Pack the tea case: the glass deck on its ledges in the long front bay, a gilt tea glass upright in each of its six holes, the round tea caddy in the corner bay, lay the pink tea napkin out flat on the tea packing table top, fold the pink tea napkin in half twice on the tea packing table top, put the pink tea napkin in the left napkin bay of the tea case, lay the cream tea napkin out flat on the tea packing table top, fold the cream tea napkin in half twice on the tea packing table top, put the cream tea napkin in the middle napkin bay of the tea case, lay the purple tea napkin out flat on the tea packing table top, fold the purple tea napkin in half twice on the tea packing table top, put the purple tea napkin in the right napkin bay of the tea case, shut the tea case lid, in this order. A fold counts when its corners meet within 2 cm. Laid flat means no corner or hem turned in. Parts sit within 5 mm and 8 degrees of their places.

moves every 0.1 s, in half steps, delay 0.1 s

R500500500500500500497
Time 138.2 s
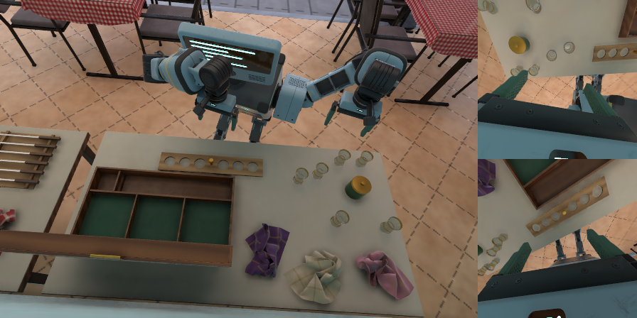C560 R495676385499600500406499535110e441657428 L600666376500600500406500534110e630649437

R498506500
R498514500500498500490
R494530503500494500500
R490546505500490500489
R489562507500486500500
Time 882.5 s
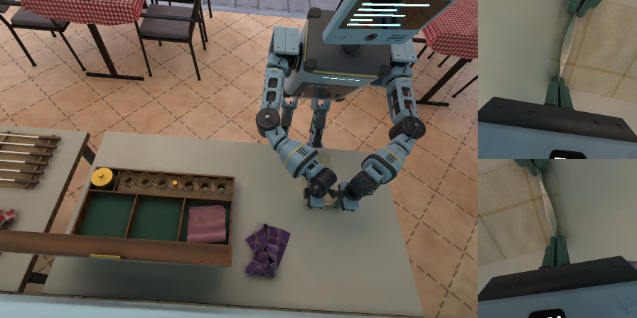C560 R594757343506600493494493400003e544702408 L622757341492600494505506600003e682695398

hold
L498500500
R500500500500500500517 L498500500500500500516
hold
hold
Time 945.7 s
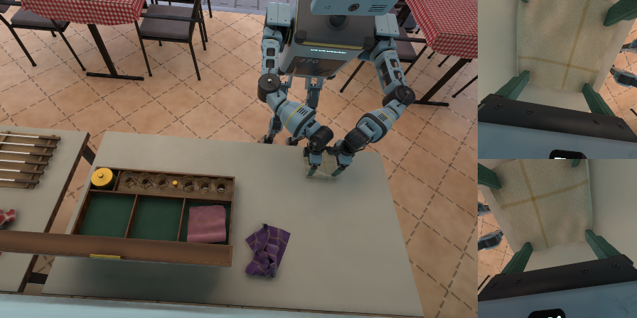C560 R600757393507600499494499400104e547697451 L628757393493600501506500600104e690698444

R500514500 L500514500
hold
L502508502
R500508500 L502506500
R500506500
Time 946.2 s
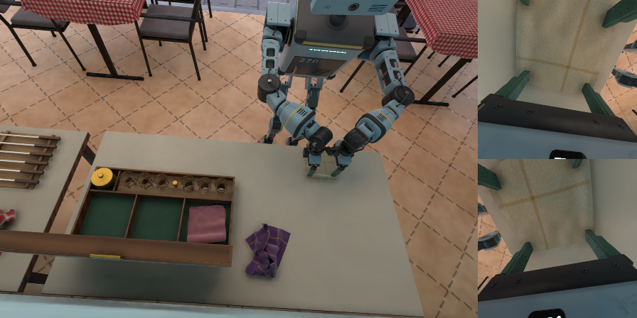C560 R600758393507600498494498400104e547698452 L628758393493600500506500600104e690698444

L502506500
R498506500
L502508500
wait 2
R500504500 L502506500
R500500500 L502502500
R500494500 L502496500
R500486500 L502488500
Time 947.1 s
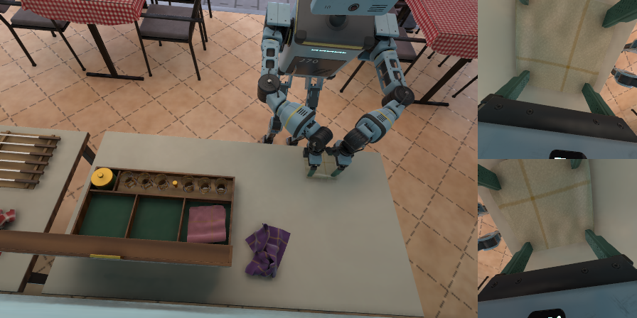C560 R600758393507600498494498400104e547698452 L628757393493600501506500600104e690698444

R500480500 L502480500
R500476502 L502476500500498500497
R500476502502500502500 L500478500
R498478502502500502478 L500480502500500500480
R500482504 L501482506
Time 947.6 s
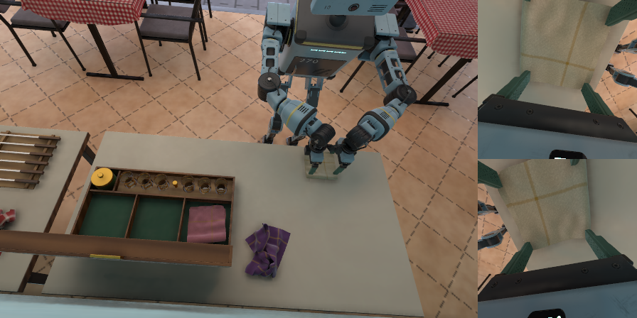C560 R600751393506600499494500400095e547695451 L628752393493600500505500600087e691696443

R499484506500500500464 L501484508502500500472
R501486508 L499484508
R501488510500500500474 L499486508500500500475
R501490510 L499488508
R501490506500500500491 L501490506500500500491
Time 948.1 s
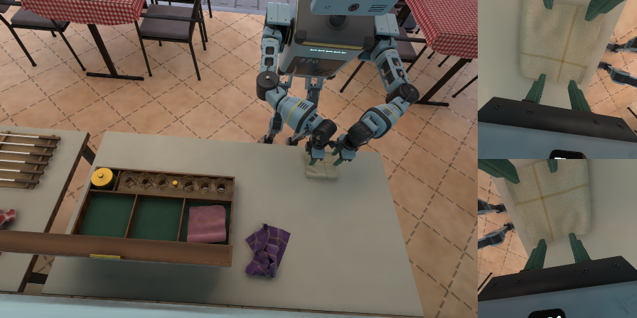C560 R600748395506600499494499400041e544693451 L628747395493600501505500600042e692694443

R500494504 L500494504
R500496502 L500498502
L500500502
hold
hold
L500500500
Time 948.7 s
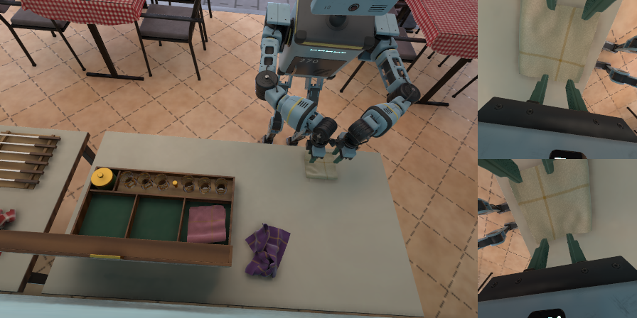C560 R600746396506600499494500400036e544693451 L628747396493600501505499600036e693694443

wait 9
R500504502 L500504500
R500508502 L502508500
R500514502 L502514500
R500520504 L502520500
R502526504 L500526500
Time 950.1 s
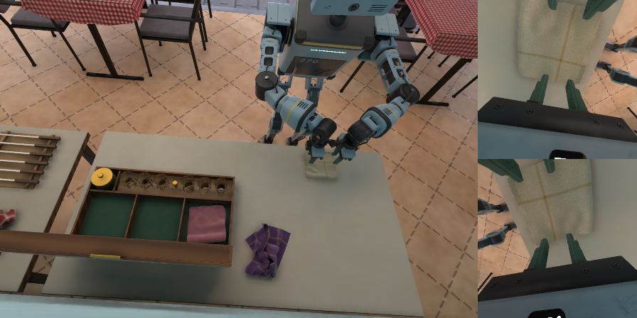C560 R600749396506600499494500400036e544694451 L629749396493600501505499600036e693695444

R502528504 L500528500
R500526504 L500528500
R498522504 L500524500
R500514504 L500516500
R500508504 L500508500
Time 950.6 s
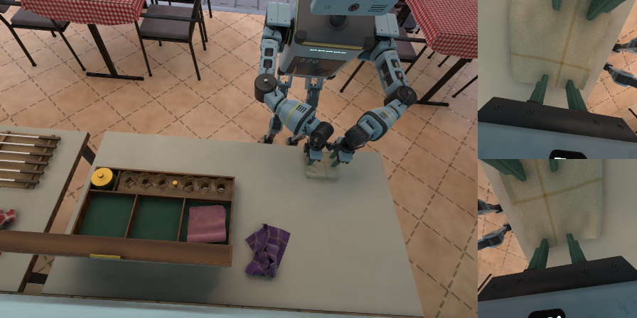C560 R600755397506600499494500400036e543698452 L628756396493600501505499600036e692698444

R500504502 L500504500
hold
hold
hold
R502504500 L500500500
R502510500 L500506500
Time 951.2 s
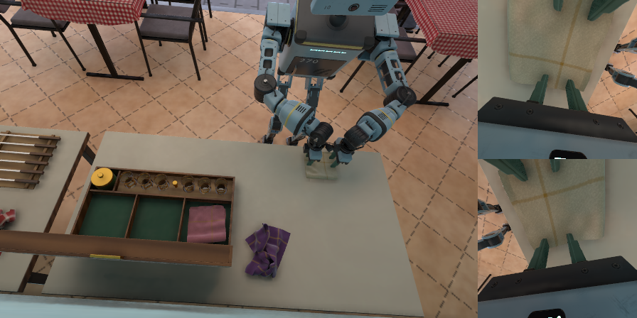C560 R600756398506600499494500400036e543698452 L628757396493600501505499600036e692699444

R500514500 L500510500
R500516500 L498510500
R500514500 L498510500
L500508500
hold
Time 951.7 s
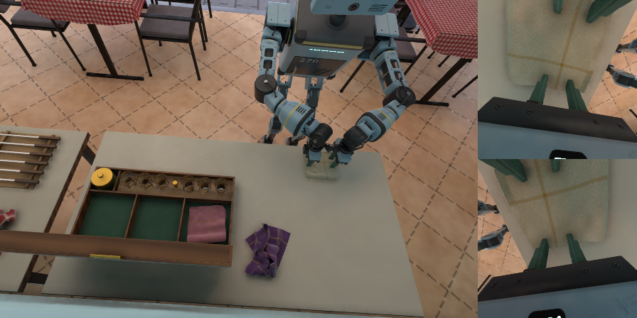C560 R600758398506600499494499400036e544699452 L628758396493600501505500600036e692700444

R500510500
R500508500
R500506500 L500506500
hold
R500506502 L500506502
R501506506 L501506506
R499506512 L501506512
R499506516 L501506516
R500506518 L502506518
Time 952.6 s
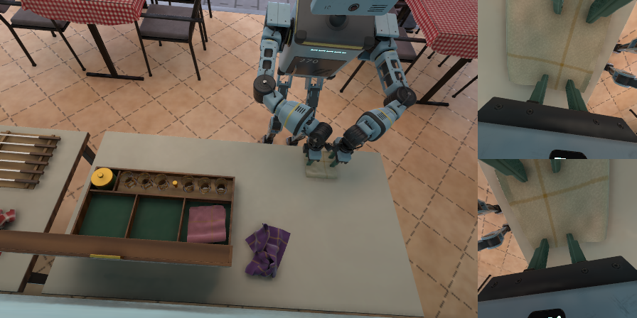C560 R601758399506600499494499400036e543700452 L628758397493600500505500600036e693700444

R500506518 L502506520
R500506520 L502506520
R502506520 L502506520
R502506520 L502508522
R500506520 L502506522
